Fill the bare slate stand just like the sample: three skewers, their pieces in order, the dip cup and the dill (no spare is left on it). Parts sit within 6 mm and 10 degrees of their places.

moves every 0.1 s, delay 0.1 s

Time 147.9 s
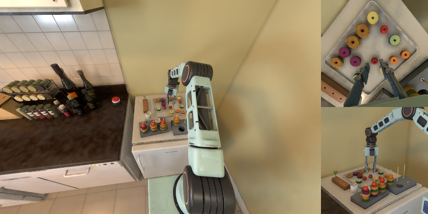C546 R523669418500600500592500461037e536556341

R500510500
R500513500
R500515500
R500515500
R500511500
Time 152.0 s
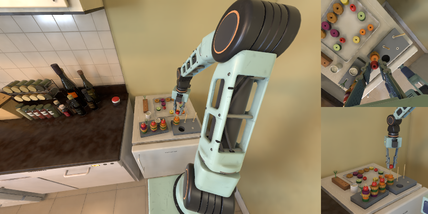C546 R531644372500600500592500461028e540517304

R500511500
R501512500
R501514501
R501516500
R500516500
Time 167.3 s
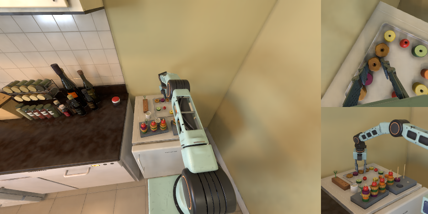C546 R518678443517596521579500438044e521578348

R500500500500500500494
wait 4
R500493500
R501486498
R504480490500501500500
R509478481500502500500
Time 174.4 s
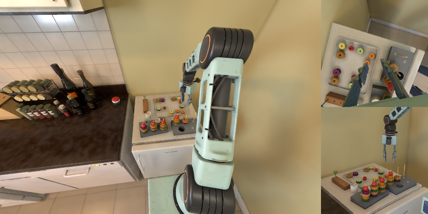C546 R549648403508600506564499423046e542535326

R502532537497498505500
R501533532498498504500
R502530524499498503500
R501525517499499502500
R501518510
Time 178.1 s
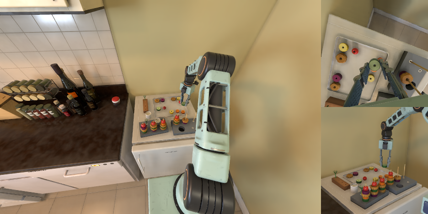C546 R551654405500600501568501427037e547538328

R501470454498499500500e502462463
R501473455499498500500
R502479461
R501484470
R500490479
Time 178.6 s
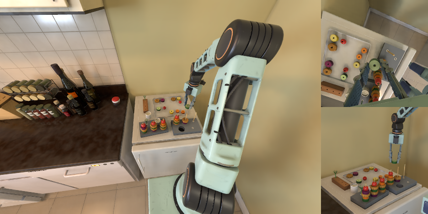C546 R552641384500600501570501428037e547521309

R500494487
R500497494
hold
hold
hold
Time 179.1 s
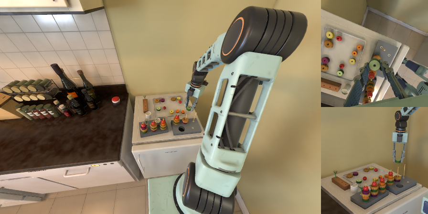C546 R552639379500600500570500428037e546519306

R499501497
R497502494
R495503491
R494504490
R495506491
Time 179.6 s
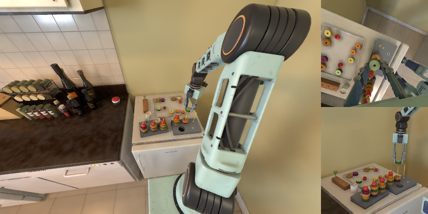C546 R550640375500600500570500429037e545518304

R496508494499500500500
R498509497
R500509499
R500510500
R500511500
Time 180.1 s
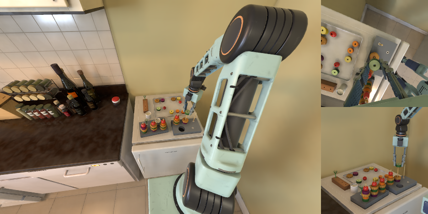C546 R549646374500600499570499429037e545519306

R500515500
R500519500
R500522500
R501523500
R501523500
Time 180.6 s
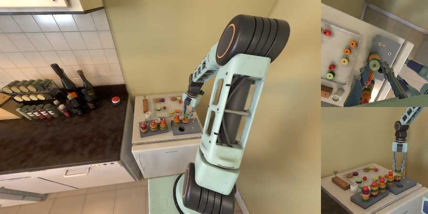C546 R549656374500600499570499429037e547523312

R500521500
R499516501
R500510500
R500505500
hold
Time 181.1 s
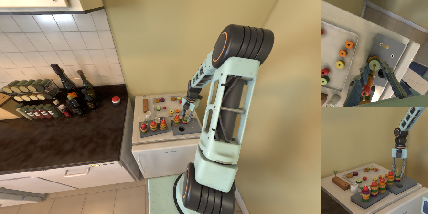C546 R549663374500600499570500429037e547526316

R500501500
hold
R500501500500500500515
R500501500500500500509
hold
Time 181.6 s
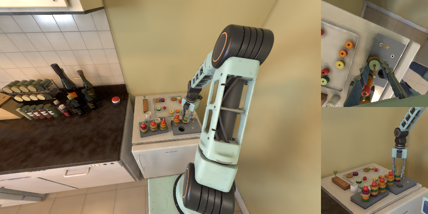C546 R549663374500600499570500429045e547526316

hold
hold
hold
R500492500
R500482500
R500469500
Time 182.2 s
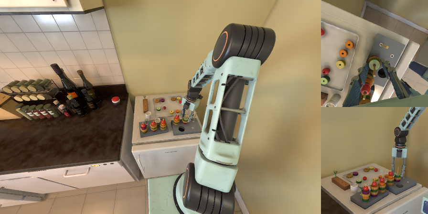C546 R549660374500600499570500429046e547525314

R500460501
R498459507501499499500
R496464515502498498500e497491488
R493475527502497498500
R492485538502497498507
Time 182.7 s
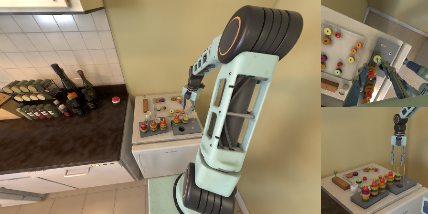C546 R547640383502600503572500431046e544519307

R489498546503496497500
R488507550504496496500
R487513551504496496500
R488517551505495496500
R488521550506495496500
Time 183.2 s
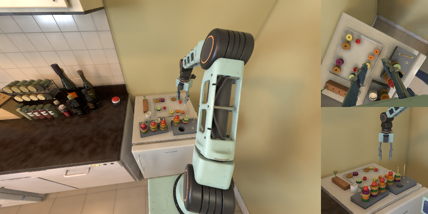C546 R540645410509599509578499437053e540532324

R489523549506496496500
R489525548506496497500
R488527547506495497500
R489528545505495497500
R490528542505496497500
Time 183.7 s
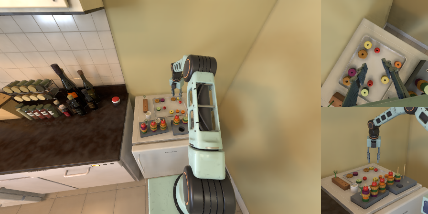C546 R534659435513598518582499443053e534554340

R492526535505497498500
R494522526504498498500
R497516516
R499511509
R500505504
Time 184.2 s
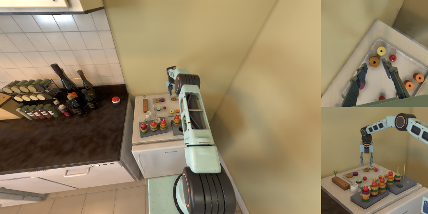C546 R532668445515597522584499445053e530572347

hold
hold
hold
R500503500
R500506500
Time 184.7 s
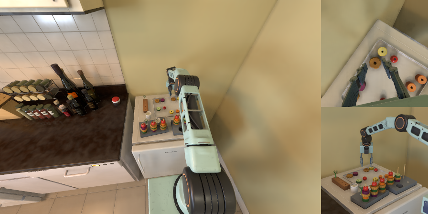C546 R532669445515596522584500445053e530572347

R500510500
R500513501
R500515500
R500515500
R500511500
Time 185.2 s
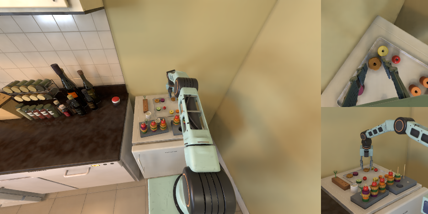C546 R532676445515596522584500445053e529577348

R500507500
hold
hold
R500500500500500500486
hold
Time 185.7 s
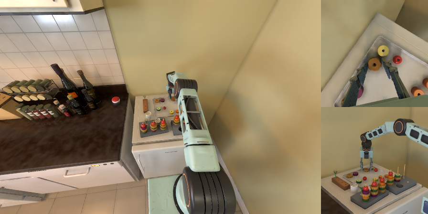C546 R532678445515596522584500445052e529578348

hold
hold
hold
hold
R499500500500500500494
hold
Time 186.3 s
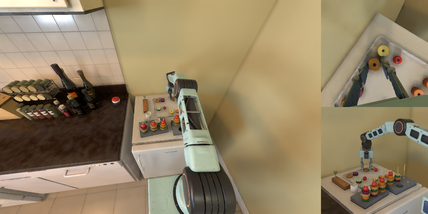C546 R532678445515596522584500445044e529578348

R500500500
hold
hold
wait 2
R500492500
R501484497
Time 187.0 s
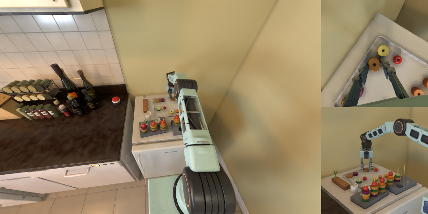C546 R532675445515596522584500445044e529577348

R503477487
R506475475500501500500e509452485
R509472463
R512472456499502500500
R512474453
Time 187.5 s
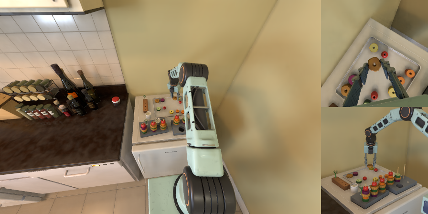C546 R535663431515596523583500444044e533551338

R512476452499502500500
R513477452499503500500
R513478452498503500500
R512479452
R512479452498502500500
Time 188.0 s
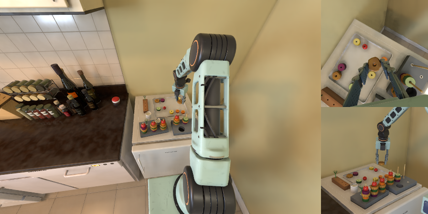C546 R542650404516596523581500441044e535527319

R512479453499502500500
R512481455499502500500
R510484462498502500500
R508488470
R506493480
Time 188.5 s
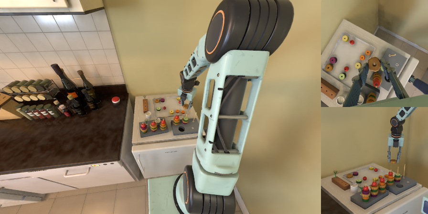C546 R548640382517596522579500439044e536514300

R503496488
R501498495
hold
hold
R500500500
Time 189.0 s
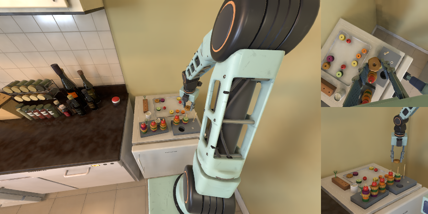C546 R549639379517596521579499439044e536513297

hold
R500500497
R499501493
R498503489
R498505488
R499507490
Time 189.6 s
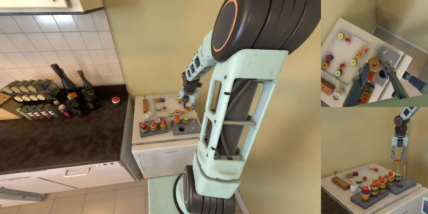C546 R548640375517596521579500439044e535512295

R500508493
R500508497
R499508500
R499510500
R500512500
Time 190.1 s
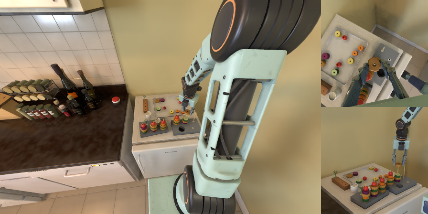C546 R548644373517596521579499439044e535513297

R500516500
R501519500
R501523500
R500523500
R500519500501501500500e500508513
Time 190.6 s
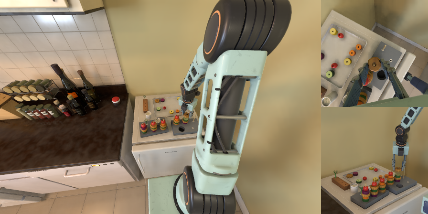C546 R548656373517596521579499439044e534517305

R500513500e500506508
R500506499e499503504
hold
hold
hold
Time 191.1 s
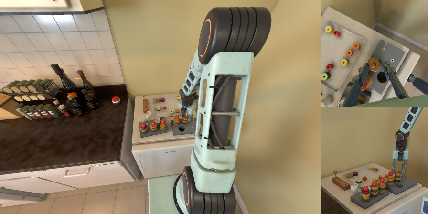C546 R548659373517596521579500438044e534518307

R500501500500500500515
R500501500500500500511
hold
hold
hold
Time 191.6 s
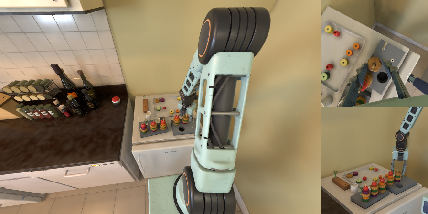C546 R548659373517596521579500438055e534519308

hold
R500493501
R500485501
R499474501499500501500
R496466504498499501500
R491466510498499502500
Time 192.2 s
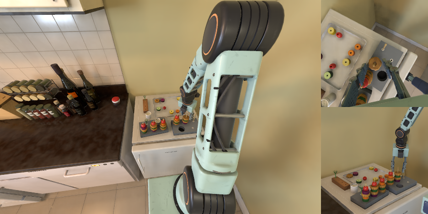C546 R548650373516596521579500438055e536515300

R485474516497500502482
R478485525496500502500
R472495532496500503500
R470504536496500504500
R468512536495500504500
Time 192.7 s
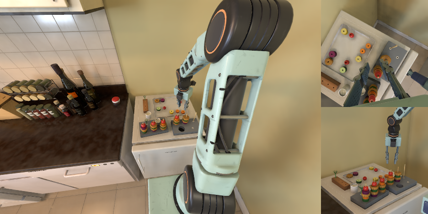C546 R536641386512598514579500439037e535519308

R469518535495500504500
R469522535496500504500
R471525533497500504500
R472528532497500504500
R475529529497500504500
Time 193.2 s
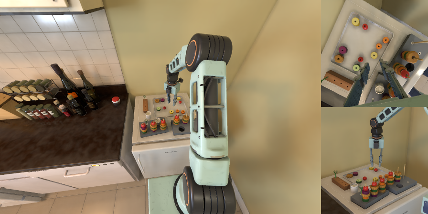C546 R518654406504600504579499438037e531538330

R478529525497500503500
R484527519498500502500
R489523513499500502500
R494517507
R498511503
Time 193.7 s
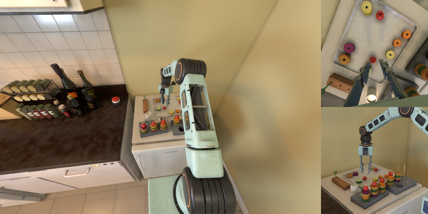C546 R510667415500600499579499438037e528555340

R499505501
hold
hold
hold
hold
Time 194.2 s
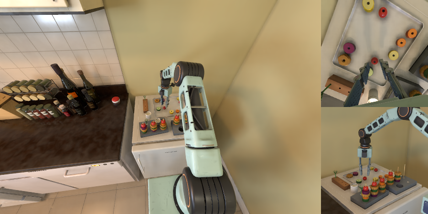C546 R510669416500600500579500438037e528556341

R501503500
R501506500
R500510500
R500513501
R500515500e504509504
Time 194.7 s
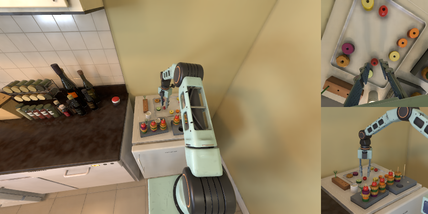C546 R510673416500600499579500438037e527558342

R500515500e504509504
R500511500e501506503
R500506500
hold
R500501500
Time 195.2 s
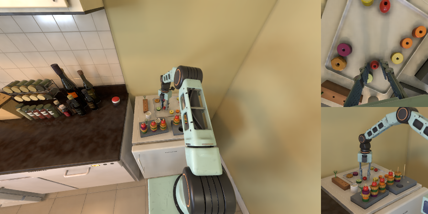C546 R510678416500600500579500438037e528561343

R500500500500500500487
hold
hold
hold
hold
